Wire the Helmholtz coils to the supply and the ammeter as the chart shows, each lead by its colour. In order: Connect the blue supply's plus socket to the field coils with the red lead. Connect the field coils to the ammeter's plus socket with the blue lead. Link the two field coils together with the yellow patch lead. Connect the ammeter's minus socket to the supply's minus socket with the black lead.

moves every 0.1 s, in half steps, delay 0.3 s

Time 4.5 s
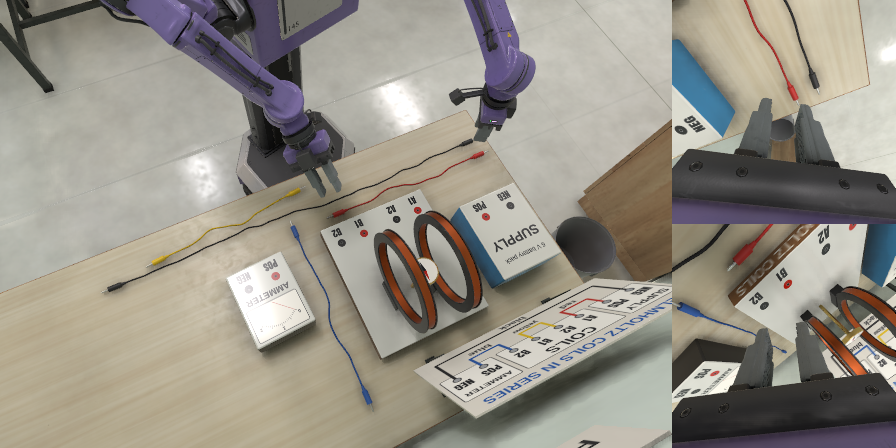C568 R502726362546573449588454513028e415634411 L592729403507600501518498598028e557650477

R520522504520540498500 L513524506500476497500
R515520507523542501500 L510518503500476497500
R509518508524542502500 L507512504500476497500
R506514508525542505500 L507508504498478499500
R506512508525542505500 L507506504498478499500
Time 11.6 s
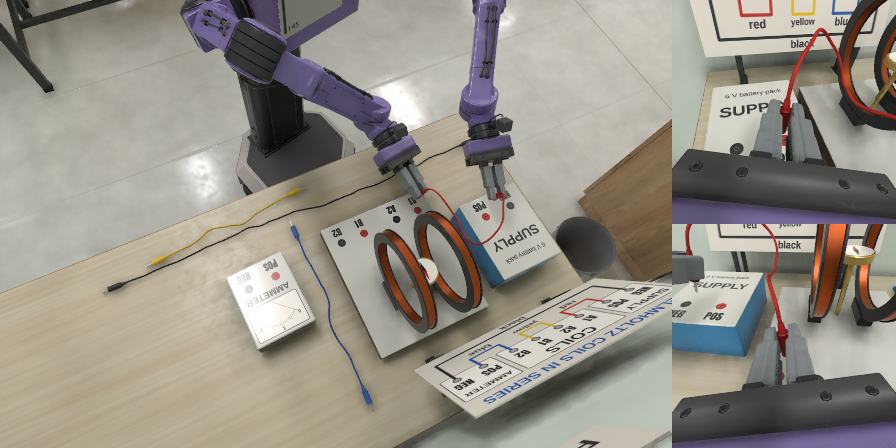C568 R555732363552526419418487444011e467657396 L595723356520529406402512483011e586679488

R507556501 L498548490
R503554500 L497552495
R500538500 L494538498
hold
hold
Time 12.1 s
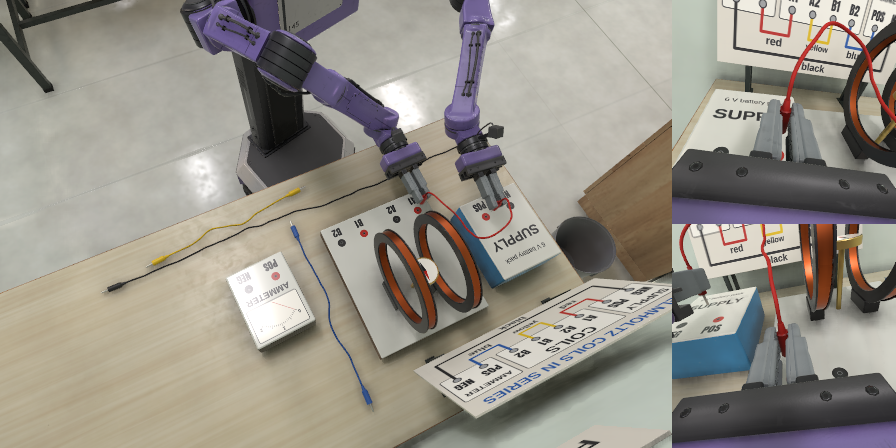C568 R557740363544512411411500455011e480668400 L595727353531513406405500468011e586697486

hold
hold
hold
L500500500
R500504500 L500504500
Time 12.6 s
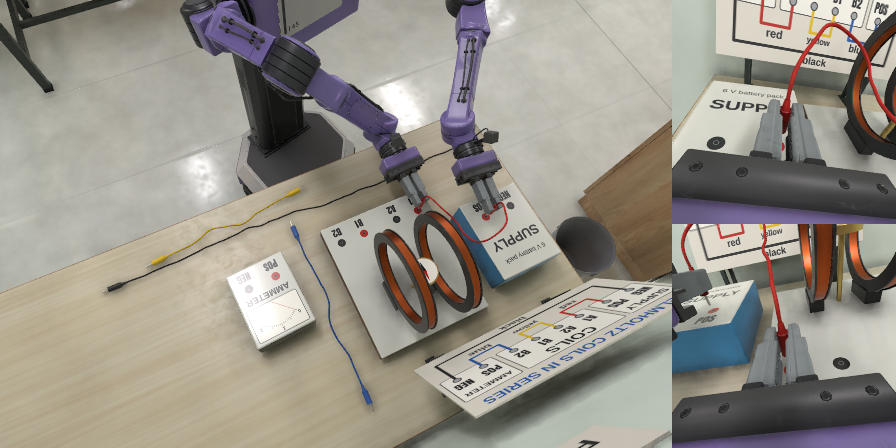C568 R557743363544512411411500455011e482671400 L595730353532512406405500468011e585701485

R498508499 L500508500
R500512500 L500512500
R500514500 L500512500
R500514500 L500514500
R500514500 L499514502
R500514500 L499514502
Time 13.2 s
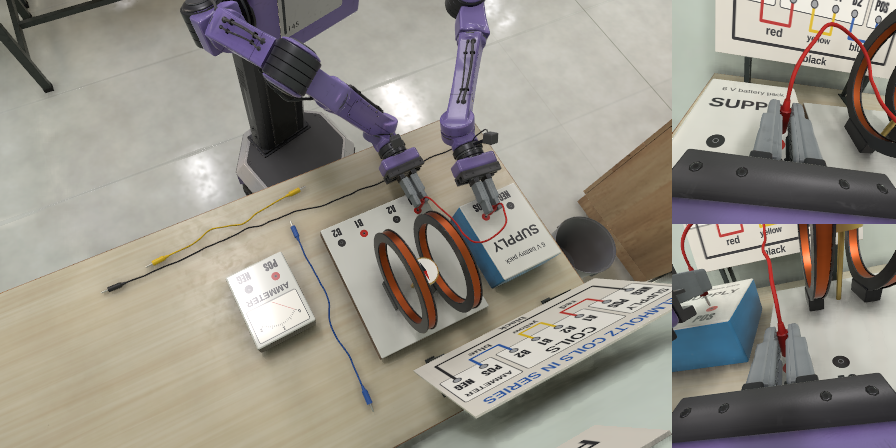C568 R557744363544512411411500455011e482672400 L595731353531512406405500468011e585702485

R500514500 L499514502
R499516502e510510506 L500516500
R499516502 L499518502
R499518502 L499520502
R499518502 L500518503
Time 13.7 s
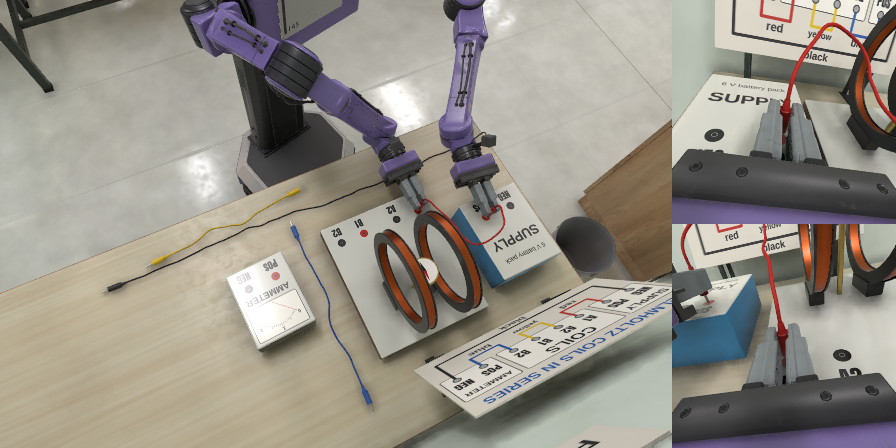C568 R557747363544512411411500455011e483674400 L595734353531512406405500468011e584704485

R499520502 L500520503
R499522502 L502524501
R499526502 L502526501
R500526500 L502530501
R500524500 L502526501
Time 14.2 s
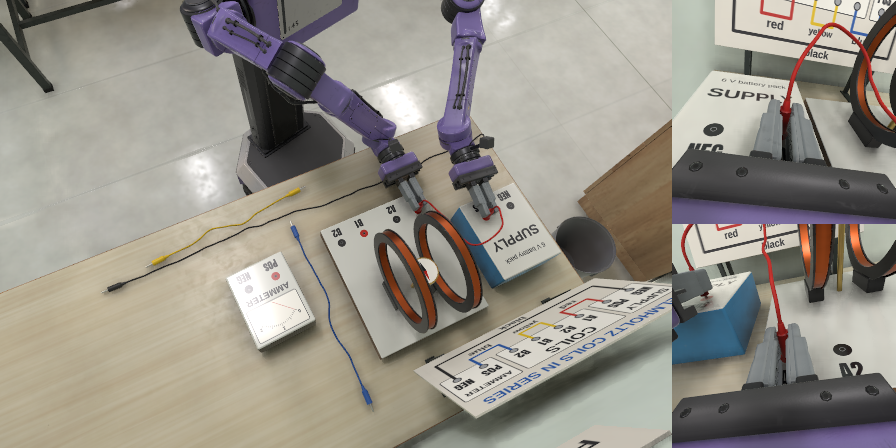C568 R557749363544511411411500455011e484676401 L595736353532511406405500468011e583706484

L502526501
R501504498502500501500 L503506497502500501500
R501504498503500503500 L501506498504500501500
hold
hold
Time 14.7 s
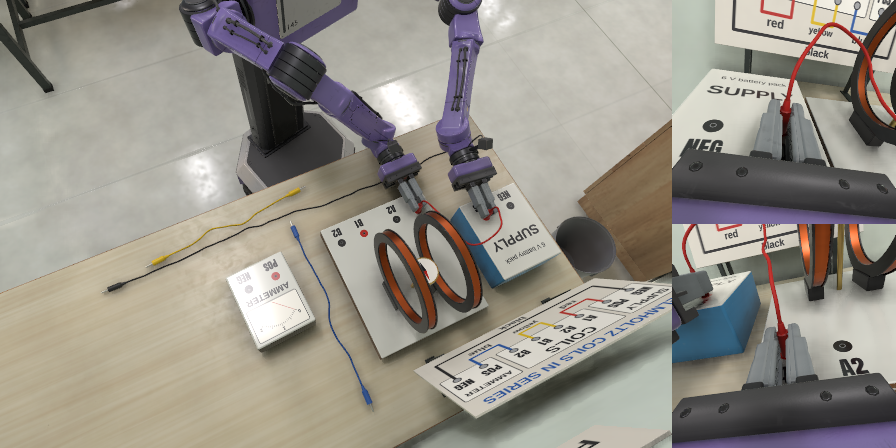C568 R557750363544509411410501455011e485678402 L595737353532509406405500468011e583708484

hold
hold
R501502498500500500500 L501502498500500500500
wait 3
R501502498500500500517 L501502498500500500517
hold
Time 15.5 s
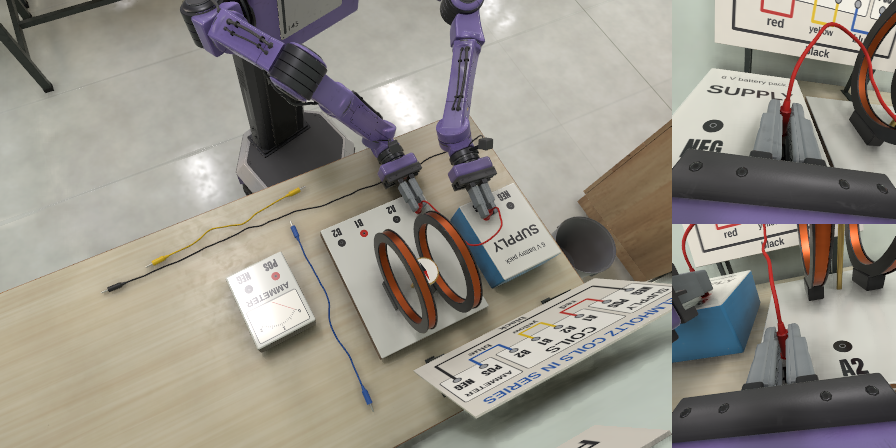C568 R557750363544510411410500456011e485677402 L595737353532510406405500468011e583707484

hold
hold
R498496506502500501500 L498498506502500501500
R486490525503500503500 L489492528503500503500
R475482544 L480484551506498505500
R470476551 L467474575514494512500
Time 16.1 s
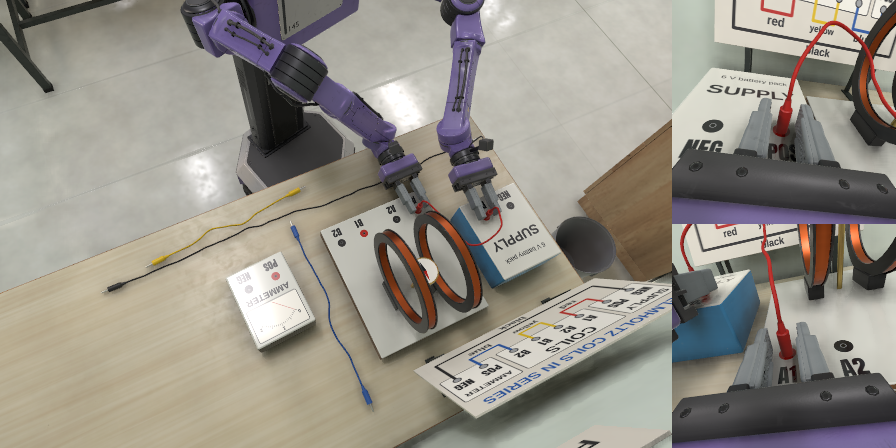C568 R557751362544510411410500456028e485677402 L595737352532510406405500468028e583707484

R469472542 L457468587523490520500
R475474523 L451472585530486526500
R481478507 L452480575535484530500
R485482495 L454486566538482530500
R490484494 L456488560539482531500
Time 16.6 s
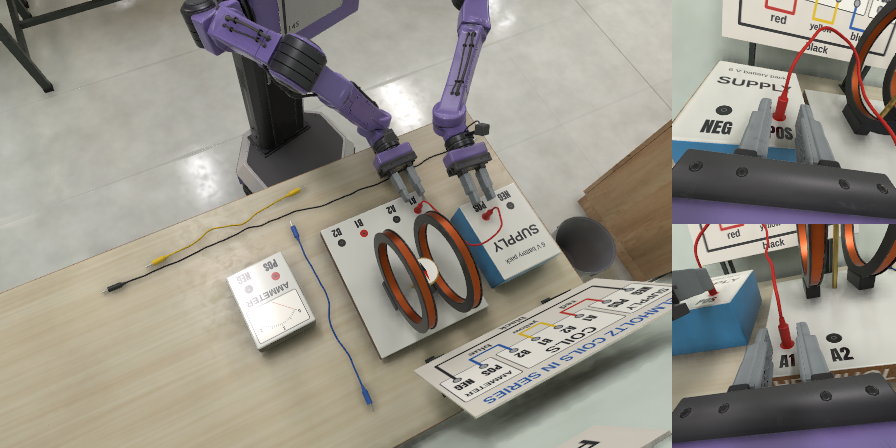C568 R554747370544512411411500455028e484671403 L591734362533518407406497466028e590699492

R492486493 L458488559539482531500
R492486493 L456490557538482533500
R492488493 L457490556538482533500
R492488493 L459492554538482533500
R492488493 L460490553538482533500
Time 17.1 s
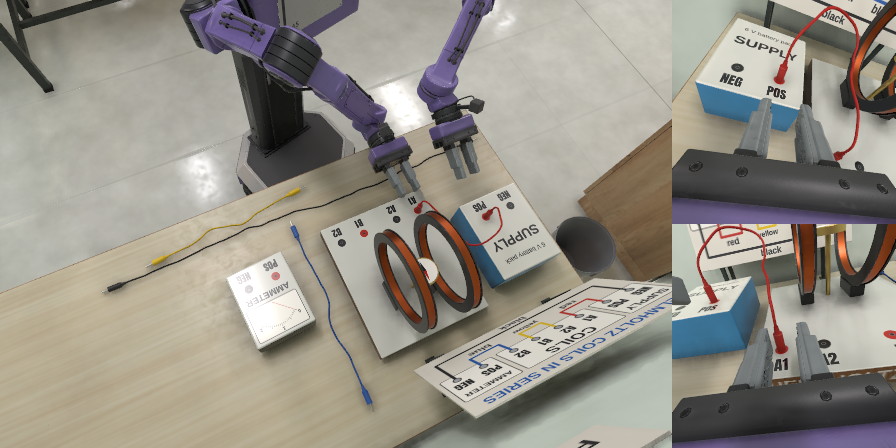C568 R550743370544512411410500456028e482667403 L582730376537546419413488453028e592683496

R492488493 L461488551538482533500
R492488493 L461486551538482533500
R492490493 L463486550536482531500
R492490493 L461486548536482531500
R494492495 L460486547535482530500
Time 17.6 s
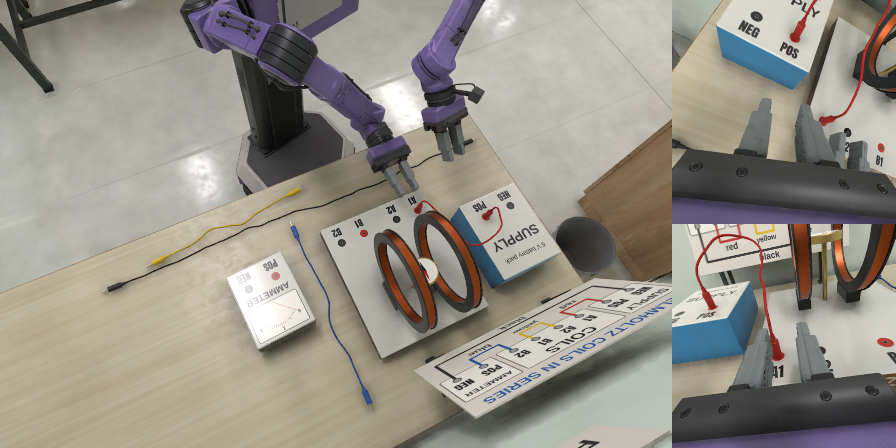C568 R549741369544512411410500456028e480665402 L574729387533572439423483439028e590674496

R494492495 L465486541531484529500
R495492496 L470490535525488524500
L482492521517492514500
L489496509509496508500
hold
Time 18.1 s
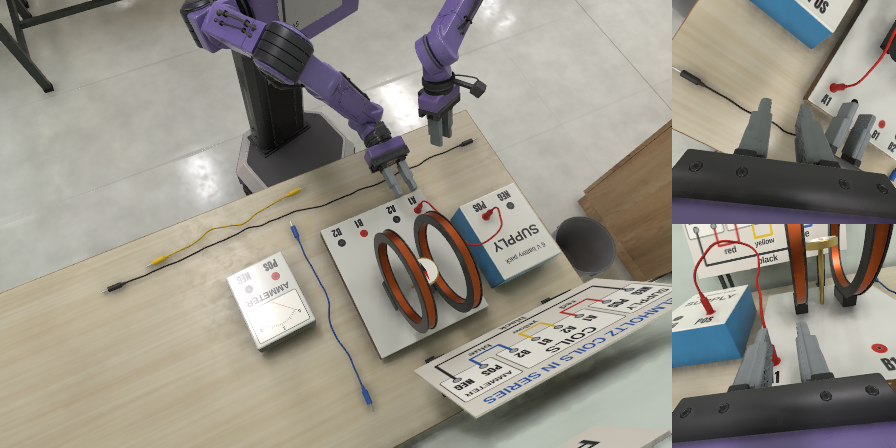C568 R548739367544512411410500456028e478663401 L567726397522590462434485426028e587669495

L499500502502500501500
hold
hold
B504500499
B512500496
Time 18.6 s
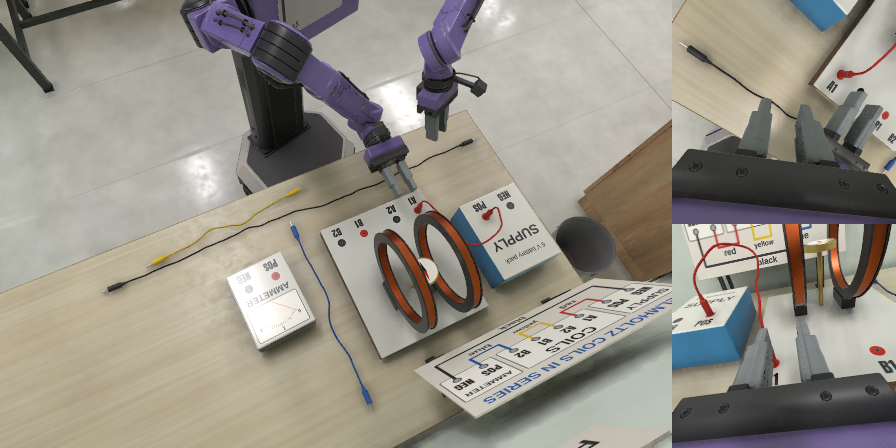C568 R547738367544512411410500456028e478663401 L564725400517594469438486423028e587669494

B517500494
B514500494
B506500493
B501500486
B501500475
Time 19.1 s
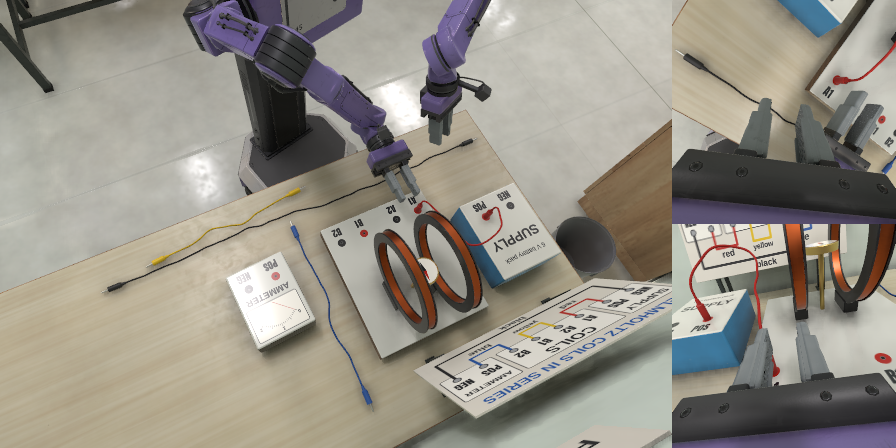C568 R549738363543512411410500456028e480663398 L567725395517594469437486423028e589669490

R495498503 L494496500 B502500463
R500504494 B504500451
R499506492 B505500441
L497500497 B505500432
B505500426
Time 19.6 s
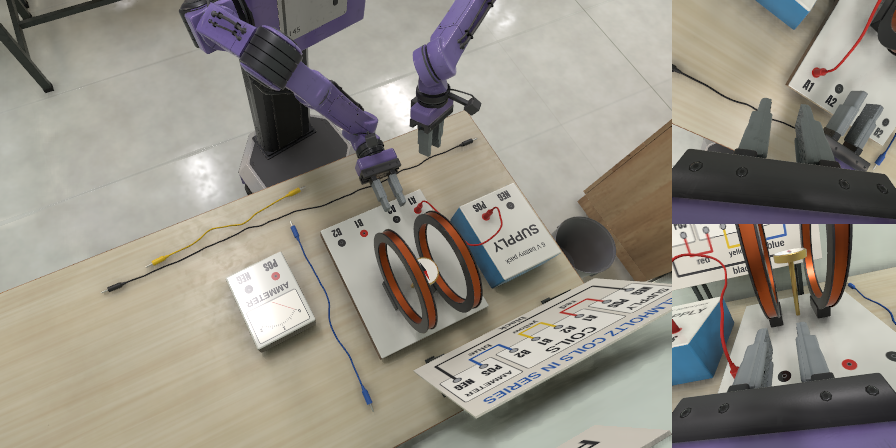C568 R537738356535511407406500465028e474663396 L558725387514594468431486429028e590669480

R495496503 L495496503 B506500423
B506499422
B506499422
B506500424
B505500430
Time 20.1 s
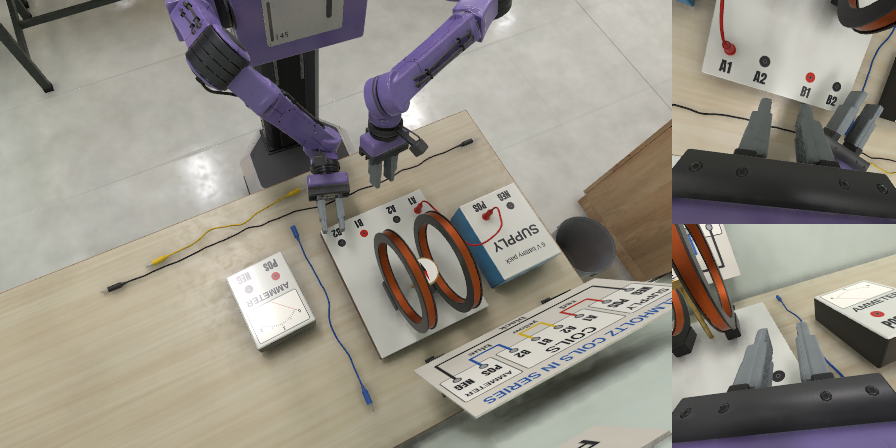C568 R500738341510512401401500490028e449663396 L527725366505594466415486450028e582669449

B505500437
B504500446
R503500500 B504500457
L503500500 B503500469
R504500501 L504500501 B502500483
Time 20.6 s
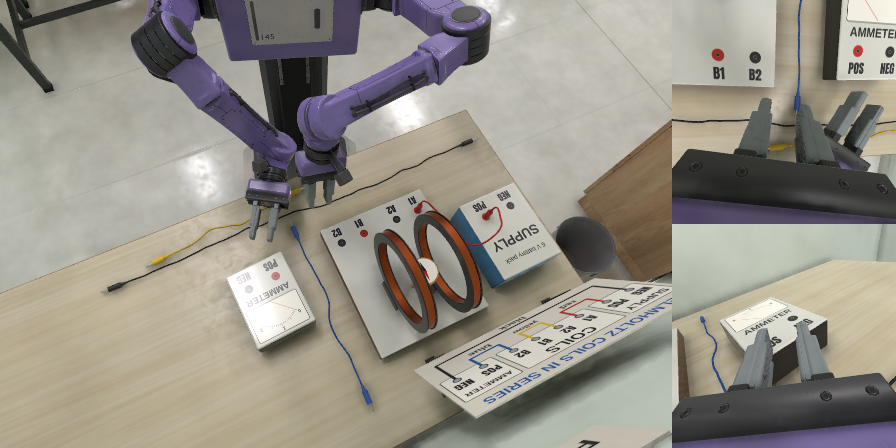C568 R460738337485512402401500515028e425663404 L492725354496594465405486473028e567669420

R504500501
R506498502
hold
hold
R498500499 L500500500
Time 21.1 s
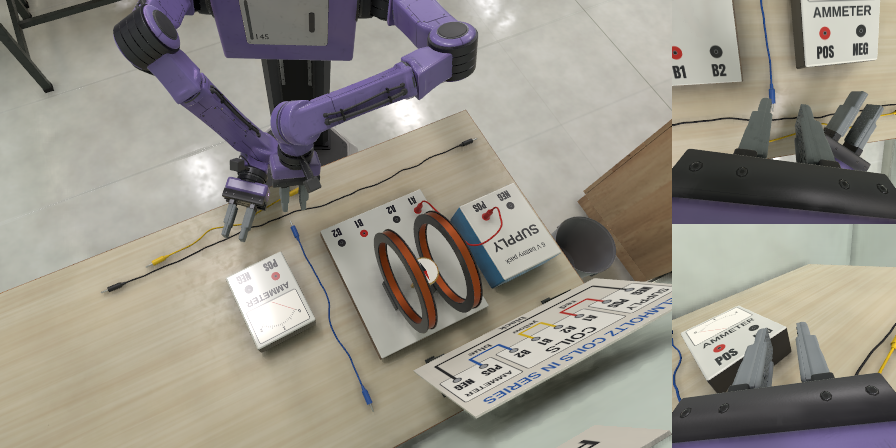C568 R448738337477512403403500523028e416663408 L482725352493594466403486481028e559669410

hold
hold
hold
hold
hold
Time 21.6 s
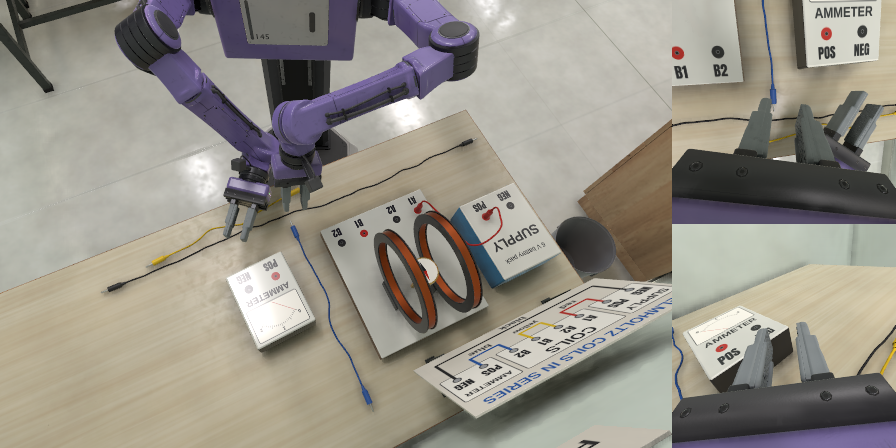C568 R448738337477512403403500523028e416663408 L482725352493594466403486480028e560669410

L500506497507496501500
L501514496516494500500
L502522491527490499500
L502528486534486500500
L500536484540484500500
L499540486541484501500
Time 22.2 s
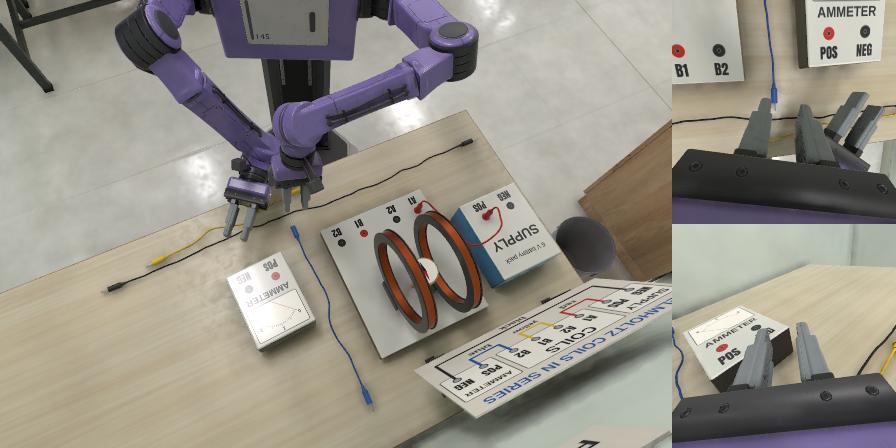C568 R448738337477512403403500523028e416663408 L483726351494595469403487478028e559669409

L498546487544484501500
L498554490541484501500
L497576497533488502500
L495594503523492501500
L496594507513496500500
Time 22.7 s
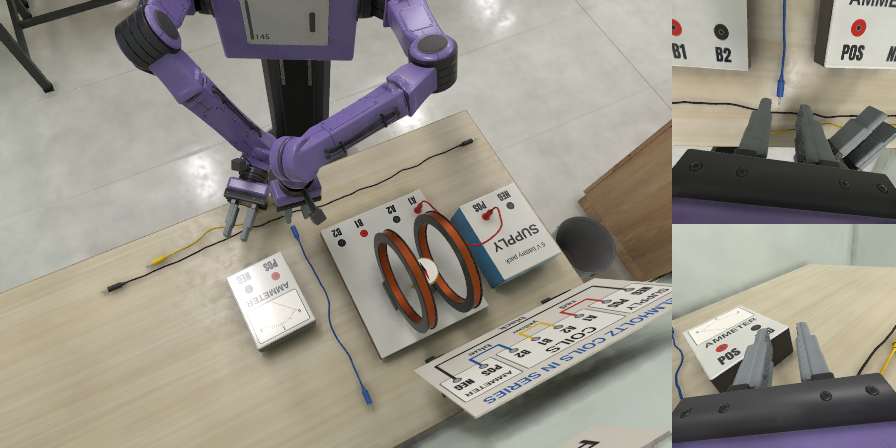C568 R448738337477512403403500523028e416663408 L483733349496600494406494466028e549674405

L496580507
L499550504
hold
L499508502
hold
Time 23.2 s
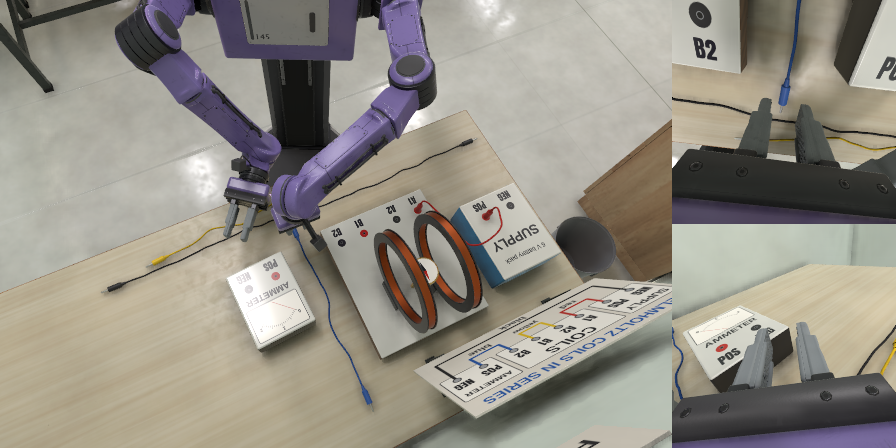C568 R448738337477512403403500523028e416663408 L482749349495599511408500460028e542684402

hold
hold
L499518502
L497538500502498501500
L496550502
L496550502
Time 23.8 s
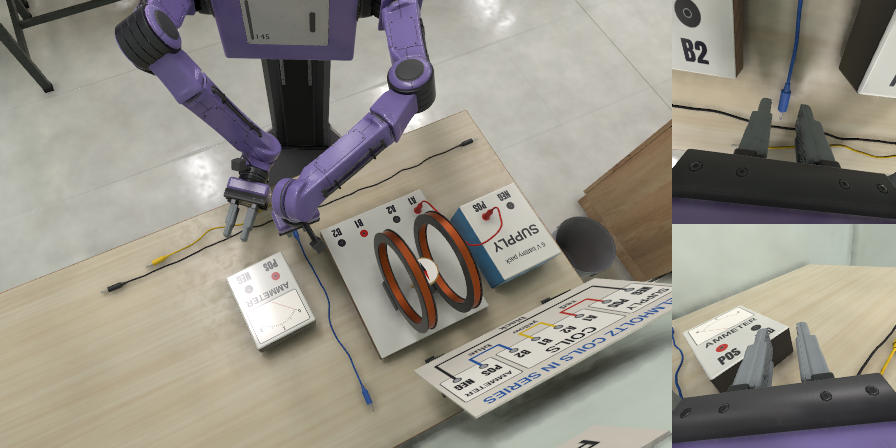C568 R448738337477512403403500523028e416663408 L482753349495599511408500460028e542685402

L497542503
L499532504
L500520503
hold
hold
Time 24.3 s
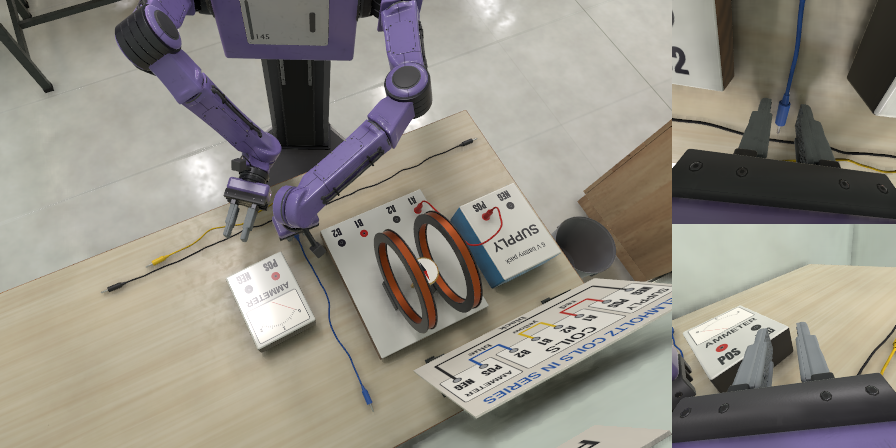C568 R448738337477512403403500523028e416663408 L481761349495599512409500459028e541690402

hold
R500500500500500500523 L500500500500500500472
hold
hold
hold
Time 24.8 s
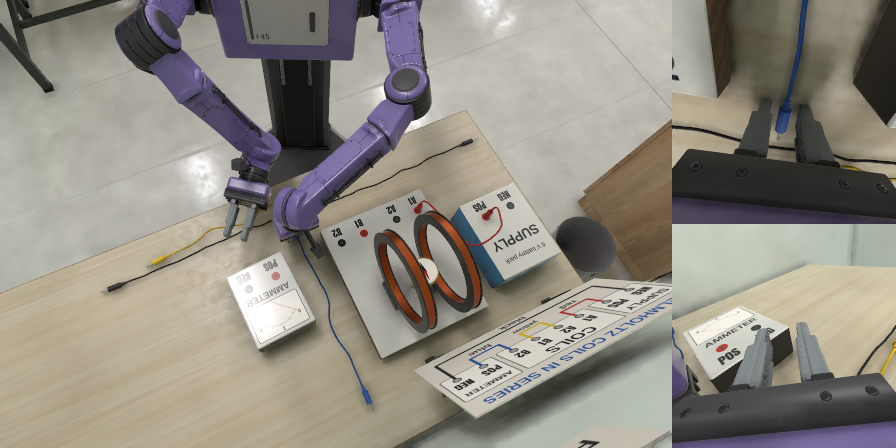C568 R448738337477512403403500523028e416663408 L481764350495599511409500459028e541691402

L500496500
L503476497
R502500501 L504448493498500499500
R509496502500498500500 L508418478493500496500
R517494502500496500500 L514398465485500493500
R531490500503492500500 L521388444476498488500
